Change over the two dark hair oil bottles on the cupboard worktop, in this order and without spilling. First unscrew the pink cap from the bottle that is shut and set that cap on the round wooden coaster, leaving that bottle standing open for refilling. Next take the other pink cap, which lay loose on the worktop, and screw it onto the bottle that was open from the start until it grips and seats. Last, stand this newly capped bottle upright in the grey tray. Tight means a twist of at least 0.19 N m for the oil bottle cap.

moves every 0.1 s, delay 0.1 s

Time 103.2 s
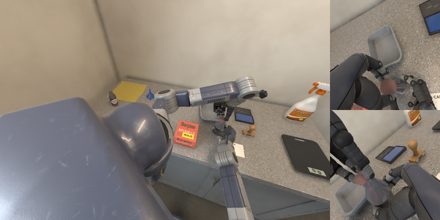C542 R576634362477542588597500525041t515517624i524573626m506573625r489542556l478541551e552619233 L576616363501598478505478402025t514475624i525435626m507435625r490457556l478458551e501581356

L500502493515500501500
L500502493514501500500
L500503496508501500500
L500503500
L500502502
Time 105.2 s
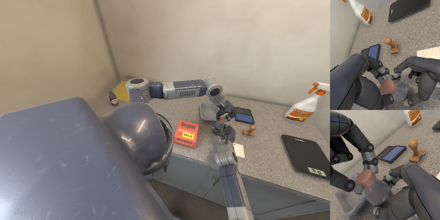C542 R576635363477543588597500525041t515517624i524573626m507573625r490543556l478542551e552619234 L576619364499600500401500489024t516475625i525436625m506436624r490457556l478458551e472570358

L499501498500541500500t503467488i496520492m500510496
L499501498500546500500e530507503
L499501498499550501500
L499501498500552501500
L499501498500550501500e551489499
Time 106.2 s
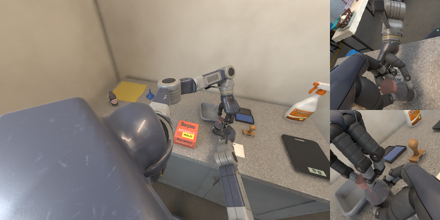C542 R576635363477543588597500525041t515517624i524573626m507573625r490543556l478542551e552619233 L575619363501600500476500597024t515475625i525436625m506436625r490457556l478458551e504569358

L499499499500500500500
hold
hold
hold
L499500498t503470490i496519493m500510497
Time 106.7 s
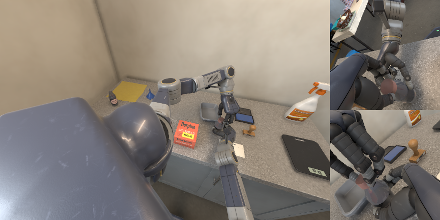C542 R576635362477543588597500525041t515517624i524573626m507573625r490543556l478542551e552619233 L575619363501600500476501597024t515475625i525436625m506436625r490457556l478458551e504569358

L499500498501501501500t501486497i498509498m500504499
Lt500501500i500499500m500499500
L500501499t500502500i501498500m500498500
Lt500502500i500497500m500497500
L499500498500498500500t500503500i500497500m500496500
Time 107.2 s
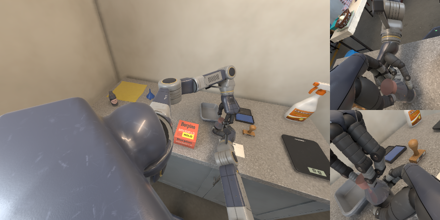C542 R576635363477543588597500525041t515517624i524573626m507573625r490543556l478542551e552619233 L575619363500600500477500597029t515478625i525434625m507434625r490457556l478458551e504569358

L499499498500487500500t500508500i500490500m500491500r500501502l500501501
L499499499500475500500i500489500m500490500r500502506l500500503
L499498500500463500500t500505500i499492500r500502504l500501504e461507504
L499498499500454500500t500501500r500503504l501503504
L499499499500451499500r500502504l501502505e454504500
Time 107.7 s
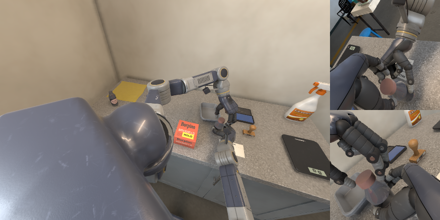C542 R576635362477542588597500525041t515517624i524573626m507573625r490543556l478542551e552619233 L575619363499600501437499577048t515485625i524423626m507423625r490459560l478459554e493571359

L500499499500452499500
L500499499500455499500e468491498
L500499498500459499500r500500502l500500501
L500499498500461500500l500500501
L500499498500461500500r500499501e496484501
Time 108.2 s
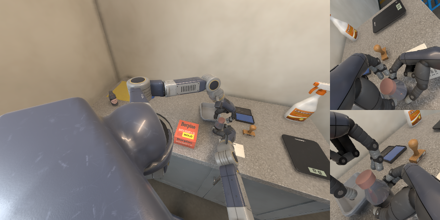C542 R576634362477542588597500525041t515517624i524573626m507573625r490543556l478542551e552619233 L575619363500600500400500503048t515485625i524422626m507422625r490461565l479461559e473569358

L500499498500461499500r500499501
L499499499500461499500
L499499499500461500500
L500499499500459500500
L500499500500454500500
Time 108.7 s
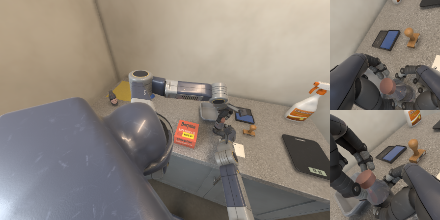C542 R576634362477542588597500525041t515517624i524573626m507573625r490543556l478542551e552619233 L575618363500600500424500435048t515485625i524422626m507422625r490460566l479461560e475562359

L500499499500451500500e547502501
L500500499500450501500
L500500499500453501500e549504495
L499499498500459501500
L498499498500470501500
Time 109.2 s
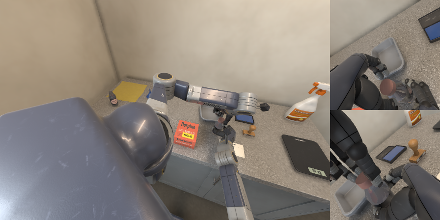C542 R576635363477542588597500525041t515517624i524573626m507573625r490543556l478542551e552618233 L575618364501600500503500400048t515485625i524422626m507422625r490460566l479461560e498564359

L499500498500485501500
hold
hold
Rt502533490
hold
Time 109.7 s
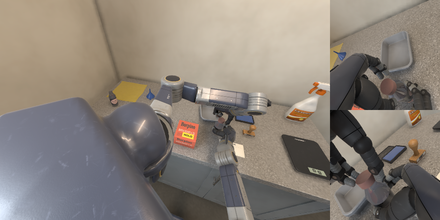C542 R576635362477543588597500525041t515517624i524573626m507573625r490543556l478542551e552619233 L575618363500600500523500403048t515485625i524422626m507422625r490460566l479461560e506566358

Lt500494500i500505500m500505500
L499498499
L499498499500501500500i500506500m500505500
Lt500494499i500506499m500505500
L499499500i500506500m500505501
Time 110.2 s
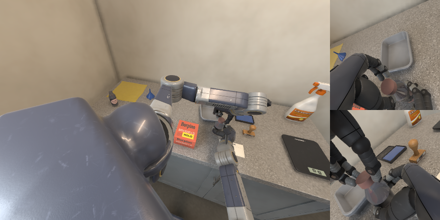C542 R576635363477543588597500525041t516518624i524573626m507574625r490543556l478542551e552619233 L575618363500600500522500403037t515479625i524428626m507427625r490460566l479461560e506566358

Lt500495500i500505500m500505500
Lt500501500i500504500m500505500
L500499499500501500500i500505500m500506500
L500500499500506500500i500501500m500505500
L499500498500516500500t500494499i500502499m500502499e486493504
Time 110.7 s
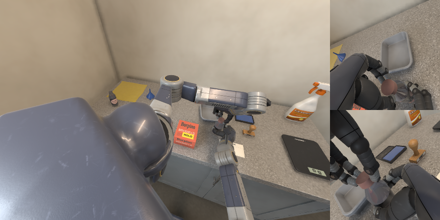C542 R576635363477543588597500525041t516518624i524573626m507574625r490543556l478542551e552619233 L575618364500600500520500402029t515479625i524435626m507435626r490460566l479461560e505566358

L499500498500526500500t501481496i499506498m499505497r500500498l500500498
L500500499500535500500t502471491i498513496m499510495r500500497l501500497
L500500499500540500500t501477494i498511497m500509497e462497504
L499499499500542500500t501475493i498513496m500510496r500500497l501499497
L499499498500542499500t501473491i498515495m500512495r500500497e458497500
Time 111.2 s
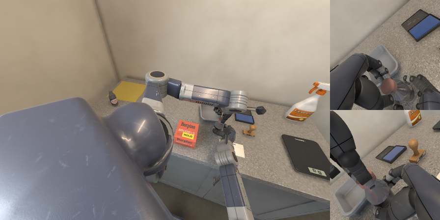C542 R576635362477543588597500525041t516518624i524573626m507574625r490543556l478542551e552619233 L575619364499600500462500408025t516475624i524434625m506436625r490460563l479461557e491563360

L500500498500542499500t502470489i498516494m499513494l500500498
L500499499500541500500r500500497l500500498
L500500499500540500500i497516495l500500498e478497497
Re499495501 L500500499499539499500r500499497l500499498
L500499499499537499500
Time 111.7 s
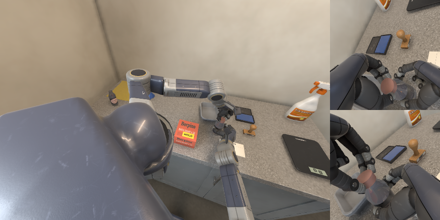C542 R576634362477543588597500525041t516518624i524573626m507574625r490543556l478542551e552619233 L575618364499600501408499462025t516474624i524434625m505436625r490460559l479460553e474561359

L500500499499536499500
L499500499500538500500t500472490i498518494r499499498l500499498
L500500498500542500500t498475491i498518494m501511495
L500500498500543500500t496474491m501511495e527514502
L499500497500541500500t495472490i498519494r500498499
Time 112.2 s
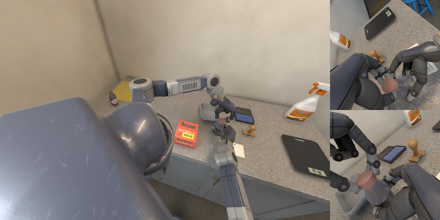C542 R576635362478543588597499525041t516517624i524572625m507573625r490543556l478542551e552619233 L575619364500600500406500534024t520474624i523433626m505437624r490458556l478458551e475570358

L498500497500531500500t493472490
R499499499500500500500 L499499499500488500500t492472490e493498500
R499499499 Lt489472489m501509496
hold
hold
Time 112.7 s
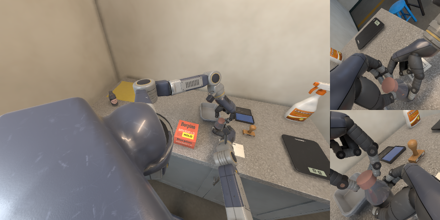C542 R576635362479543588597499524041t517516624i524572625m507572624r490543556l478542551e551619233 L575619364500600500410501544024t518473624i524433626m506436625r490457556l478458551e479571359

hold
Rt500522496i499491498m499492499 Lt494473490
R500498498t500504500i500498500m500499500
Rt500499500i500501500m500501500 L499499499500502500500t494474491
R499498499500499501500t499498500i500503500m501503500
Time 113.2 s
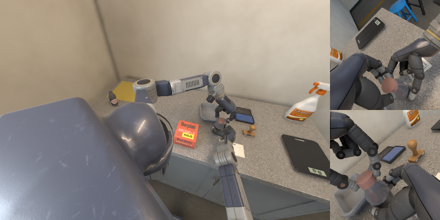C542 R576635362479543588597500524043t518514625i523572625m506572625r490543556l478542551e551619233 L575619364500600500410500544024t516473624i524433626m506436625r490457556l478458551e479571359

Rt499498499i500504500m500504500 Lt497475491i497517494
Rt499495499i500506500m500507500r500499501l500499501 L500499499501501500500t503482495i498511497m499509497
Rt498489499i500514500m500514500r500500503l500500503 Lt507483496i498509497
R500497496t498486500i500518500m500517501r500498506l501499504 L500498498t510483496
R502494488500501500500t499490501r500499503l501498505 L499490498500499500500
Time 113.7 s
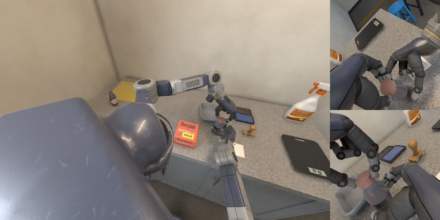C542 R576634362478543588597500525063t516506624i524584626m507584625r490543558l477542553e552619233 L575619364500600500411500546024t508474624i524436625m506435625r490457556l478458551e479571359

R504490478t499496500r500497504 L500479499500497500500
R507483467r500499505l500499502 L500471499500496500500
R508476459l500500502 L499467499500496500500t503480495i498512497e499480502
R509472458r500500502 L499466508500493500500t504477493i498513496m500509496
R509471461r500500501 L500468519500490500500t504474492i498515495m500510496
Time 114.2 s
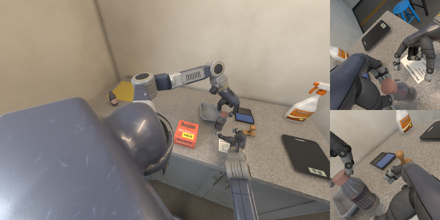C542 R579626346479543588597501523080t515499624i524594625m507594626r490540565l478540558e552625222 L575606365500600500408500540025t512475624i524435625m506436625r490457556l478458551e478565359

R508472467l501500501 L500478528500486500500t505473491m500511495
R506474473 L499488534500484500500i497515495
R504481481e501501496 L499493535500483500500e503491500
R502487487l500499501e504501496 L500495534501483500500e504490500
L500495534501483500500e507492501
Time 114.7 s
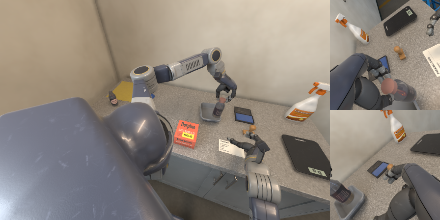C542 R583613332479543588597501524080t515499624i524594625m507594626r490540566l479540559e553628213 L575597382500600500401500512024t513475624i524435625m506436625r490457556l478458551e479558360

R500498497 L500495535501483500500e510494501
L499495535501483500500t506473491e511494501
Rl501500500 L498497532500485500500e509496500
L498509520501490500500
R499500498 L498524507501494500500
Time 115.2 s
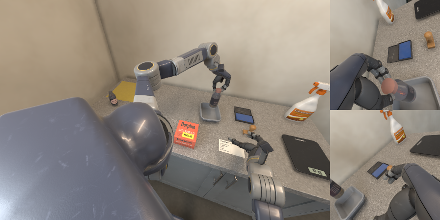C542 R583612331478543588597501524080t515499624i524594625m507594626r490540566l479539560e553629212 L575596401500600500402500482024t514475624i524434625m506437624r490457556l478458551e483555360

L498523500
L498514499
L499505498
hold
L500498498
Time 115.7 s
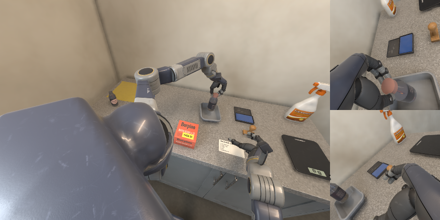C542 R583612331478543588597501524080t515499624i524594625m507594626r490540566l479539560e553628212 L575606403500600500402500479024t515475624i524434625m506437624r490457556l478458551e482560360

hold
L500500498500499500500
L499509498i497517494m499510496
L499518498e501508500
L500521498e502508500
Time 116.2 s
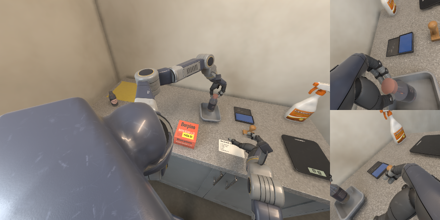C542 R583612331478543588597501524080t515499624i524594625m507594626r490540566l479539560e553628212 L575609403500600500402500478024t515475624i523434625m506437624r490457556l478458551e482561360

L502519499
L501515498
L500510497
L499505498
hold
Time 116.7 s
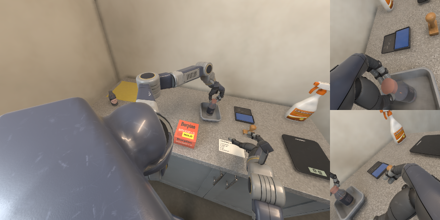C542 R583612331478543588597501524080t515499624i524594625m507594626r490540566l479539560e553628212 L575617402500600500402500478024t515475624i523434625m505437624r490457556l478458551e482565360

hold
hold
hold
Lt502486497i499509498m500504499
L500498498500501500500t500499500i500501500m500501500
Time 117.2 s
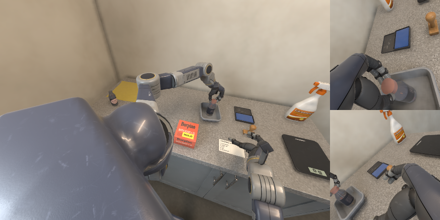C542 R583612331478543588597501524080t515499624i524594625m507594626r490540566l479539560e553628212 L575617403500600500402500478024t515475624i523434625m505437624r490457556l478458551e483565360

Lt500501500i500499500m500499500
Lt500502500i500497500m500497500
L499498499t500503500i500496500m500496500
L499496499t500507500i500492500m500490500r500501502l500501501
L499486498500501500500t500514500i500485500m500483500r500504503l501502505
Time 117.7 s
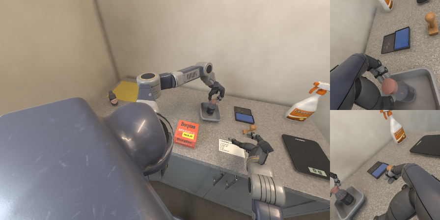C542 R583612331478543588597501524080t515499624i524594625m507594626r490540566l479539560e553628212 L575617403500600500402500479032t515478624i523430626m505433625r490457556l478458551e483565360

L498475497502500499500t500520500i500479500m501478501r500501505l500501504
L494467492507497494500t500517499i500482499m501480500r500501504l501502504e477484499
L489465485512494489500t500511500r500499505l500501505e458484496
L486469482515491486500r500501505e453488491
L486474481516491484500
